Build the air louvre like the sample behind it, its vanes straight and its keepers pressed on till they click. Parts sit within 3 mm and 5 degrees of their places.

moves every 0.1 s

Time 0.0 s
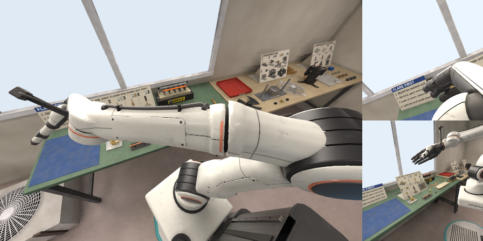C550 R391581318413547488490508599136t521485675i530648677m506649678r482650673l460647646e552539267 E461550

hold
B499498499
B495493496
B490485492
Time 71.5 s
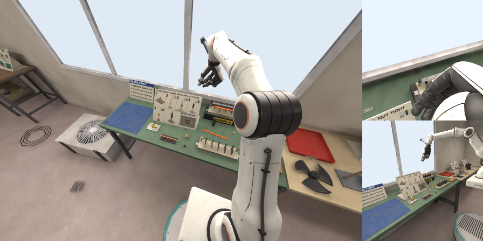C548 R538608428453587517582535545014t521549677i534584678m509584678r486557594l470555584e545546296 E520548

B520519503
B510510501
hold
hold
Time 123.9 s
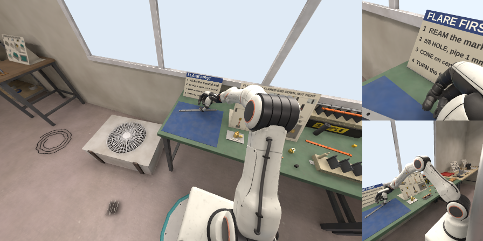C548 R538659427450586501493495600015t524541654i524593656m509562605r486557593l470556585e560556305 E520548

R501502495500502500500
R503507490500505500500
R503511488500506500500
R502512492
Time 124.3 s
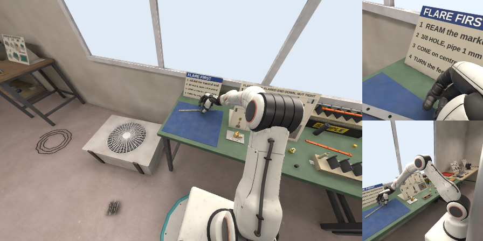C548 R539662424450586504499495600015t524541654i524593656m509562605r486557593l470556585e560554303 E520548

R501511497499501500500
R501511499
R501508499
hold
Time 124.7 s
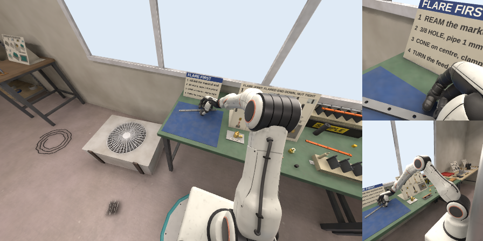C548 R539666423450586503500496600015t525541654i524593656m509562605r486557593l470556585e560556305 E520548

R500502499
hold
Rt498499501
Rt499504501i501495500
Ri500495500
Ri500495500
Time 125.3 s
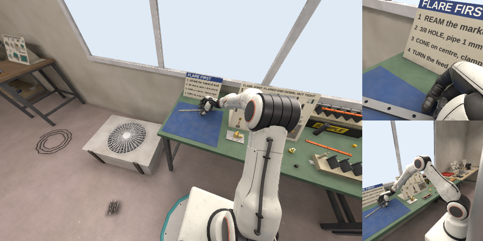C548 R540666423450586503500497600012t526542655i525589656m509562605r486557593l470556585e560556305 E520548

R499502500500500500500i500495500
Rt499503500i501495500
Rt499504500i501495500
Rt499504500i501495500
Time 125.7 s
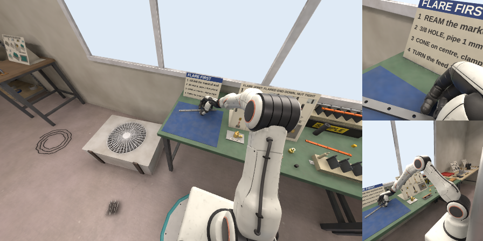C548 R539666423450586502500497600008t526543655i526584657m509562605r486557593l470556585e560556305 E520548

R500502499t499504500i499500500
Rt498505500i499502500
hold
R500500500t498505500
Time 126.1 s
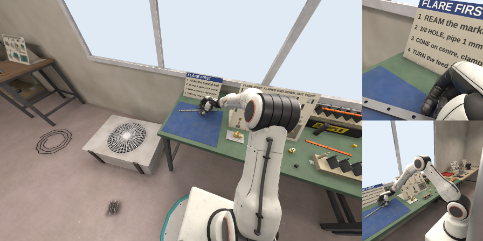C548 R539666423450586502500497600005t526546655i525584657m509562606r486557593l470556585e560556305 E520548

R500497500t499505500
R500494499t499505500
R500492499t499500499i500498499
R500488499500499501500t500501498i501495498m500500498r500500499l501500498
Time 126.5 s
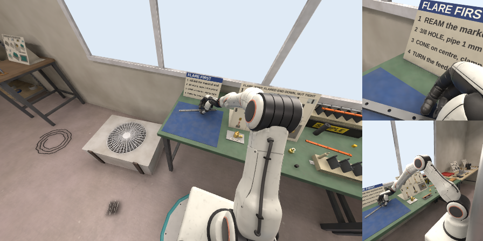C548 R539664423450586503500497600001t524550654i525584656m509562606r486557593l470556585e560555304 E520548

R500484499500499503500t500503497i501494497m500499495r500500496l501500496
R501482499500500504500t501504498i501495498r500500496
R501483499500500504500t500500502i500500502m500500503r500500502l500500502
R500487499500500504500t500502502i500498502
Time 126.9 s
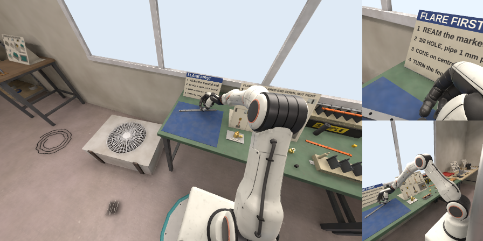C548 R539657423445584502499497600000t525553654i526580656m509561604r486557592l470556583e560554302 E520548

Ri500497502
R500498499t499504500i500495500
Rt499504500i500496500
Rt500504500
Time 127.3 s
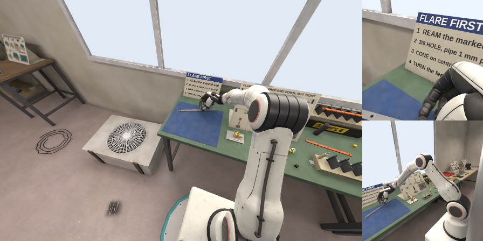C548 R539656423444583502500497600000t524557654i526576657m509561605r486557593l470556584e560553302 E520548

Rt500494500i499507499
Rt500487502i498513499
Rt500485500i498515500
Rt500490500
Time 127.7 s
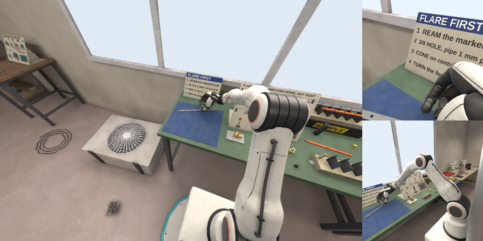C548 R539657423444583502500497600011t524544655i525590657m509562606r486557593l470556584e561554302 E520548

hold
hold
hold
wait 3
R501502499500500499500
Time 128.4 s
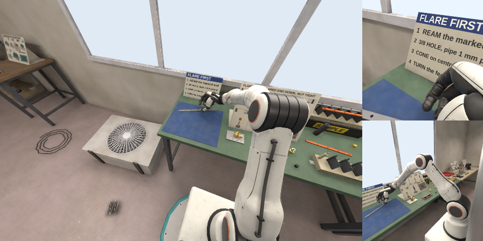C548 R539657423444583502500497600015t524541655i524592657m509562606r486557593l470556584e560554302 E520548

R501507499500500497500
R500510498500500495500
R499511498501500495500
R499511499
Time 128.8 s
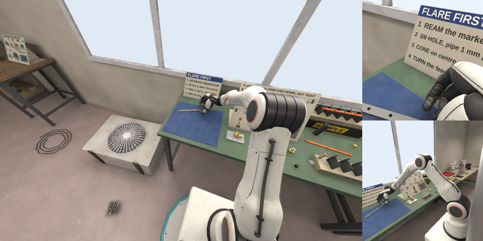C548 R539662423450586503499496600015t524541655i524592657m509562606r486557593l470556584e560554303 E520548

R500511499500500499500
R501510499
R501509499
R501507499
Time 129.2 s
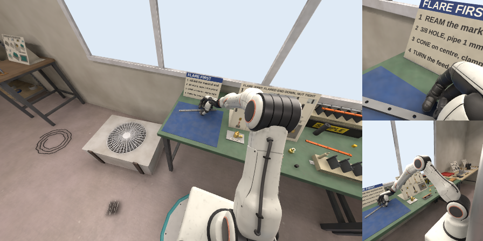C548 R539666423450586502499497600015t524541655i524592657m509562606r486557593l470556584e560556304 E520548

hold
Rt500501500
hold
Rt499501500
Rt499505500i501494499
hold
R499500500
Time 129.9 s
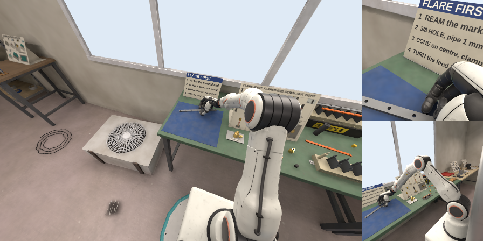C548 R539666423450586502499497600010t525543654i525588656m509561606r486557593l470556584e560556305 E520548

Ri500495500
Rt499502500
Rt499502500i500495500
Rt500504500i500501500
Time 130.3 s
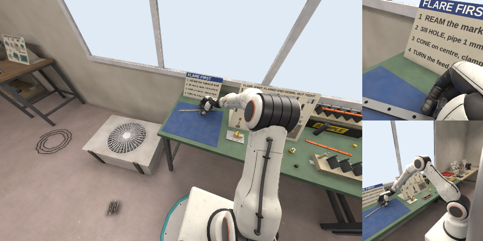C548 R539666423450586502499497600005t525546654i525583657m509561606r486557593l470556584e560556305 E520548

Rt500504500i500501500
Rt500504500
Rt499504500
Rt499504500
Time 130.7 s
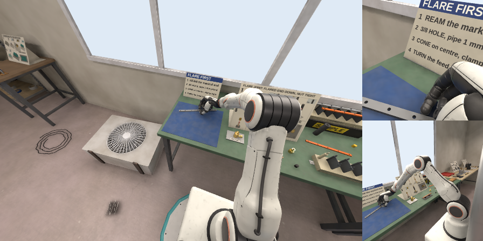C548 R539666423450586502499497600002t525549655i526584657m509562606r486557593l470556584e560556305 E520548

R501500499t499500500
Rt500502499i501497499m500500498r500500499l500500499
Rt500503498i501495498m500500495r500500496l500500496
R500499499t499502499i500496499
R500496499t499504498i500496498m500500495r500500496l501501496
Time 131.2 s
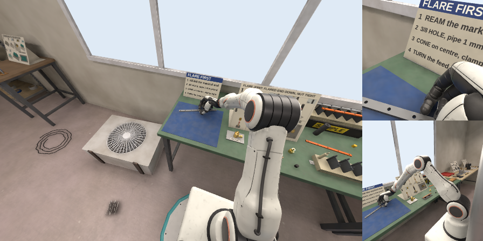C548 R539666423450586502499497600001t525550654i526583657m509562601r486557590l470556581e560556305 E520548

R500493499i501495498m500500496r499501497l501501497
R501490499t500505498i501495498m500500496r500501496l501501497
R501489499t501504498i501496498m500500496r500501496l500501497
R501486499500500502500i500496498m500500496r500501496l500501497
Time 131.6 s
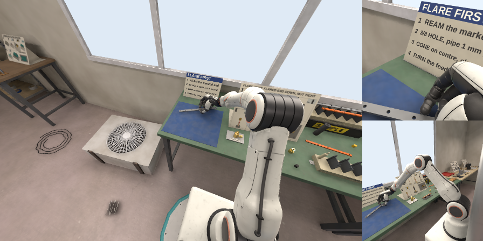C548 R539663423450586502499497600001t524550655i526583657m509562596r486558585l470558577e560555303 E520548

R500483499500500504500m500501496l500501497
R501482499500500505500r499502498
R501485499500499504500
hold
